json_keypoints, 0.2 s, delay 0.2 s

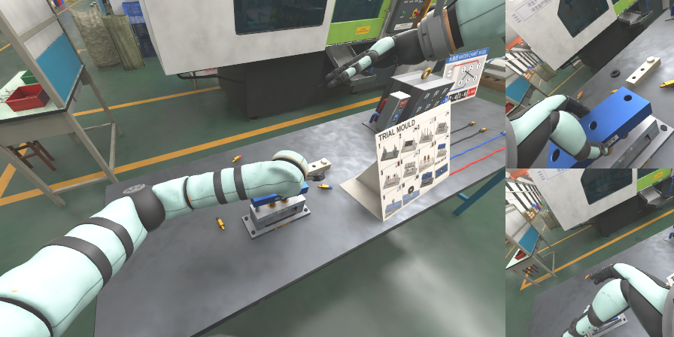R 507 -103 478, -18 86 -48, 92 -3 -40, 81, tips 13 -10 103, 18 89 104, 3 89 105. L 518 -20 156, 8 -15 -99, -90 -44 -1, 49, tips 12 -11 105, 17 -73 107, 4 -73 106. Base. Camera 127 7 612, 72 8 -69, 10 -99 -1
{"right": {"points": [529.0, -205.5, 536.2, 461.2, -101.0, 498.4, 553.4, -104.1, 458.3], "thumb": [12.6, -10.3, 103.3], "index": [17.8, 89.0, 104.3], "middle": [3.4, 89.5, 105.3]}, "left": {"points": [508.2, -2.1, 274.6, 486.5, -35.1, 156.2, 548.9, -4.6, 156.6], "thumb": [12.2, -10.8, 104.6], "index": [17.4, -73.0, 107.4], "middle": [3.7, -72.7, 105.8]}, "base": [0.0, 0.0, 0.000]}

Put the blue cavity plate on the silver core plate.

{"right": {"points": [528.0, -204.7, 536.3, 460.2, -100.3, 498.5, 552.4, -103.4, 458.5]}, "left": {"points": [510.8, -6.5, 262.9, 499.0, -37.1, 144.3, 546.1, -9.3, 145.0], "thumb": [16.4, -50.7, 90.6], "index": [16.9, -52.3, 105.7], "middle": [4.1, -50.1, 100.3]}, "base": [-0.1, 0.0, 0.000]}
